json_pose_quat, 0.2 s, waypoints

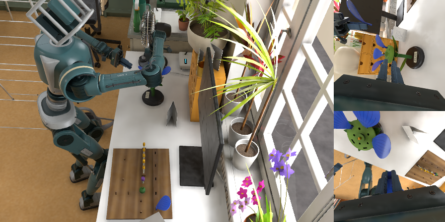R 443 -94 1036, -24 -7 -97, 27 -96 0, 13. L 402 109 946, 55 -80 -24, -14 20 -97, 11. Base. Camera -127 -1315 2111, 35 61 -71, 89 -44 6
{"right": {"position": [0.443, -0.094, 1.036], "rotation": [0.017, 0.982, 0.137, -0.126], "gripper": 0.013}, "left": {"position": [0.402, 0.109, 0.946], "rotation": [0.181, -0.232, 0.753, -0.588], "gripper": 0.011}, "base": [0.000, 0.000, 0.000]}

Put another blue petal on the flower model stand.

{"right": {"position": [0.465, -0.050, 1.033], "rotation": [0.012, 0.987, 0.094, -0.127], "gripper": 0.009}, "left": {"position": [0.401, 0.109, 0.946]}}
